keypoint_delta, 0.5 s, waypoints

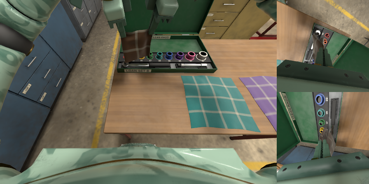R 50 188 384, -19 94 27, 16 30 -94, 3. L -59 188 362, 8 95 31, -17 -29 94, 3. Base. Head 0 60. Camera 382, 0 87 50, 100 0 0

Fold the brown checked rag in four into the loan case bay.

R486514550516475553509480565 L487514575517470549509485545 B500500500
